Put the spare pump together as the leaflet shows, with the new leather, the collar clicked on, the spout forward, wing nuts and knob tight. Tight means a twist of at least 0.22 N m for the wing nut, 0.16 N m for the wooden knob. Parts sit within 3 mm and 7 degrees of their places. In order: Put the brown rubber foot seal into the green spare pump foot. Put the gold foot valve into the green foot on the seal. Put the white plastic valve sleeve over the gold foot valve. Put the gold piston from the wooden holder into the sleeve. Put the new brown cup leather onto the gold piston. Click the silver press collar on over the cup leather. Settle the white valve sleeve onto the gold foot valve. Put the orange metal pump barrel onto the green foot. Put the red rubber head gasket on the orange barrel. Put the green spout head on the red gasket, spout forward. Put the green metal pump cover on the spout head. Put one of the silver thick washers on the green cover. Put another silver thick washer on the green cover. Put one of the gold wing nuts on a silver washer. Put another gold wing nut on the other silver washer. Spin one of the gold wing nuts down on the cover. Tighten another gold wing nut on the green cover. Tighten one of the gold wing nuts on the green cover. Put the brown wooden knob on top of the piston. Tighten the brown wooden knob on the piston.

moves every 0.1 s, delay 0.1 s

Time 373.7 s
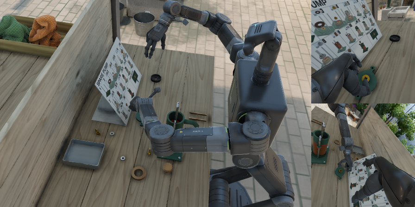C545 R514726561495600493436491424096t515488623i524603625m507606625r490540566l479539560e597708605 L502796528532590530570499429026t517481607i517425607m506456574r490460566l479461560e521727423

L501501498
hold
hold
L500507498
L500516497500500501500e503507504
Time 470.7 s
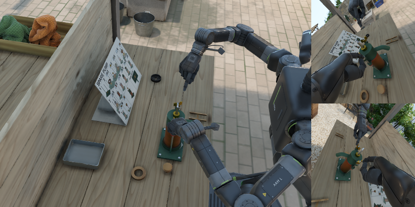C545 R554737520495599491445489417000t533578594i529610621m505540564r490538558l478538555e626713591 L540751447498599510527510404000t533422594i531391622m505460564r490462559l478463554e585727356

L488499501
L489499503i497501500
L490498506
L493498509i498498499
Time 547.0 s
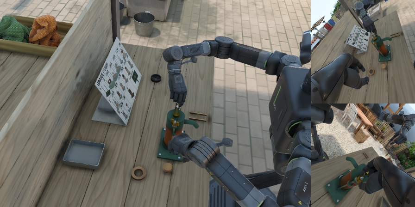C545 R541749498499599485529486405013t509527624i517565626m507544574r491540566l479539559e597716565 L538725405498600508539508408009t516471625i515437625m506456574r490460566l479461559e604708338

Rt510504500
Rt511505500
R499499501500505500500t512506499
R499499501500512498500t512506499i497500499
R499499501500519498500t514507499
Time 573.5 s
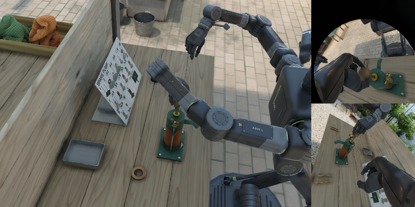C545 R562726557495600492435491425010t515529624i515564626m507544574r491540566l479539559e648704599 L538733481500600499411499455025t516479624i516424626m506455562r490457556l478458551e566699420

L501499498500472500500t500503500i500499500e496504467
L501499498500460500500t500508500i500494500m500501503r500501502l500501501
L501499497500450500500t499507500i499493500m500501506r500504503l500500503e501499445
L502499497501445500500i499496500r500501505l501502504
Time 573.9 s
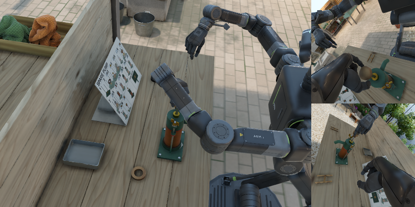C545 R562726557495600492435491425010t515529624i515564626m507544574r491540566l479539559e648704599 L538733482500600498439498421032t516485624i516420626m506456564r490458557l478459552e565700407

L502499498501444500500i499500500m500500506r500501504l501502506e509486451
L502498500501447500500m500500506r500499505e511475463
L501498500501450500500l500501504e512467476
L501499500501453500500m500500503r500500503
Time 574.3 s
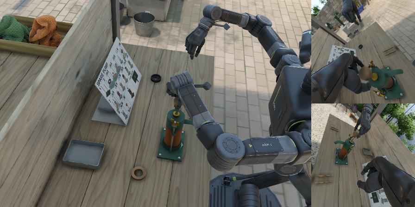C545 R562726557495600492435491425010t515529624i515564626m507544574r491540566l479539559e648704599 L539733482501600499518498402036t515488624i515419626m506456573r490459563l479461558e569691386

L500499500501454500500r500500502
L500499499501454500500e509466507
L501499499501452500500r500501501
L501498499500451500500
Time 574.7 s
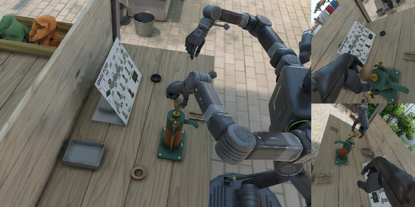C545 R562726557495600492435491425010t515529624i515564626m507544574r491540566l479539559e648704599 L539733482501600500574499432036t515488624i515419626m506456574r490459565l478461560e573678388

L501498499500448500500
L501498499500445500500e505476546
L501499500500443500500
L501499500499443500500
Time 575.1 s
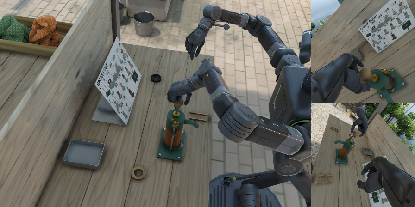C545 R562726557495600492435491425010t515529624i515564626m507544574r491540566l479539559e648704599 L539733482501600501600499490036t515488624i515419626m506456574r490460566l478461560e574671399

L501499499499443500500e505496557
L501499498499442500500
L502499499500443500500e501516549
L502500500500444499500e493536543
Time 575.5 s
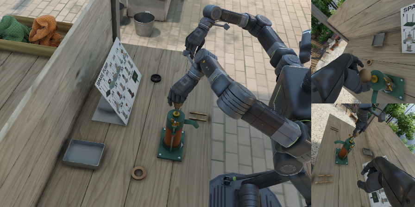C545 R562726557495600492435491425010t515529624i515564626m507544574r491540566l479539559e648704599 L538732483499600501576500565036t515488624i515419626m506456574r490460566l478461560e575668420

L502500499500462499500e492533528
L502501498499482499500
hold
hold
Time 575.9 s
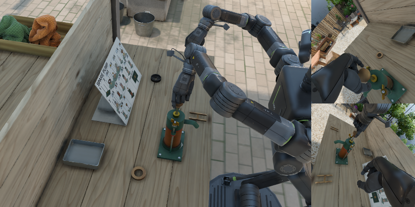C545 R562726557495600492435491425010t515529624i515564626m507544574r491540566l479539559e648704599 L538733483499600500541500591036t515488624i515419626m506456574r490460566l478461560e573679431

hold
L501499499
Lt500498500i500501499
L501500498t500493500i500507499
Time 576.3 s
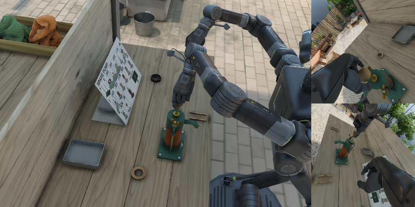C545 R562726557495600492435491425010t515529624i515564626m507544574r491540566l479539559e648704599 L538733483500600500541500591035t515488624i515419626m506456574r490460566l478461560e573679431

L503500498t500488500i500512500
L503500498t500499500i500502500
L502499498500502500500t500493499i501506499m500500499r500500499l501499499
L502499498500504500500t501485497i502515497m500500497r500500497l501500497
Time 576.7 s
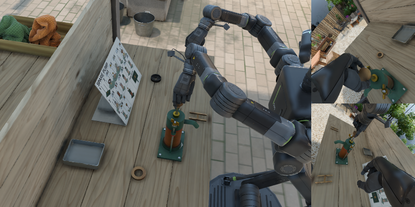C545 R562726557495600492435491425010t515529624i515564626m507544574r491540566l479539559e648704599 L538733483500600500542500591026t516481624i515426625m506456574r490460566l479461559e573679431

L501499499501506500500t501476494i502522494l501500497
L501499499501512500500i502521495m500500497r500500497l501500497
L501499498500519500500t501476494i503523494m500500497r500500497l501500497
L501499498500533500500m500500497e502483478
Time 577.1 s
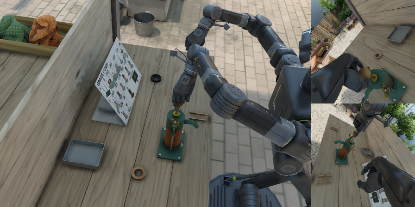C545 R562726557495600492435491425010t515529624i515564626m507544574r491540566l479539559e648704599 L538733483500600501553499585023t516479624i515427625m506456570r490460562l479461556e573678429

L501499498500547500500t500476494m500500497r500500497l500500498
L501499498500555500500m500500497l500500498
L501499498500558500500
L500499498501558500500m500500497r500499498l500499498
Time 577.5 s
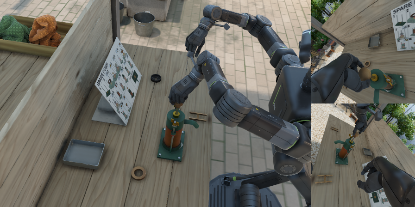C545 R562726557495600492435491425010t515529624i515564626m507544574r491540566l479539559e648704599 L539733483500600500597500526023t516479624i516428625m506456566r490461559l479461553e572673410

L500499498501558500500e496515446
L501499498501557500500
L501499498500556500500m500499498r499499499l500499499e499521458
L500499498501553500500
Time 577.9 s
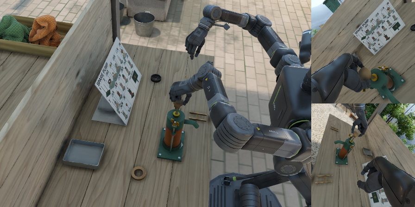C545 R562726557495600492435491425010t515529624i515564626m507544574r491540566l479539559e648704599 L540733482501600500590499457022t516479624i516427625m506456564r491460557l479460552e571678395

L499499498501549500500
L499499498501546499500r500498499l500499500
L499500498500545499500e495523498
L499499498501545499500
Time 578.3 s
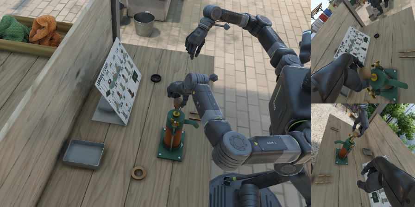C545 R562726557495600492435491425010t515529624i515564626m507544574r491540566l479539559e648704599 L540733482501600499542499409023t516479624i516427625m506455562r490458556l478459551e570688385

L499499498501547499500e492522515
L499500498500550499500
L500500499500553500500
L501500499500556499500
